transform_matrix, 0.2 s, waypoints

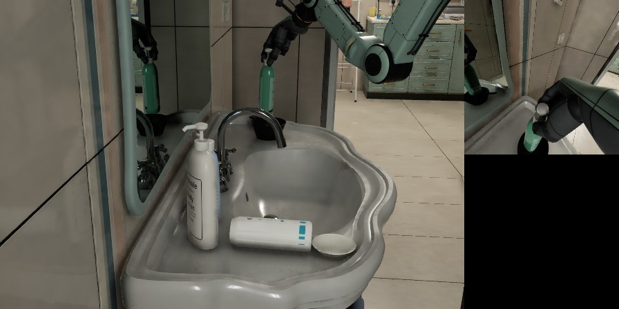R 512 -505 265, 41 11 -91, 26 -97 0, 22, tips 19 35 149, 31 76 149, 8 76 150, -14 52 68. Camera 436 1251 548, 11 -94 -33, -99 -11 0
matrix: 0.876 0.259 0.406 0.512 0.236 -0.966 0.108 -0.505 0.421 0.001 -0.907 0.265; gripper: 0.022; thumb: 0.019 0.035 0.149; index: 0.031 0.076 0.149; middle: 0.008 0.076 0.150; ring: -0.014 0.052 0.068

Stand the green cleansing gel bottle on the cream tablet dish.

matrix: 0.855 0.334 0.397 0.503 0.304 -0.942 0.140 -0.481 0.421 0.001 -0.907 0.271; gripper: 0.007; thumb: 0.021 0.050 0.145; index: 0.030 0.070 0.147; middle: 0.007 0.068 0.147
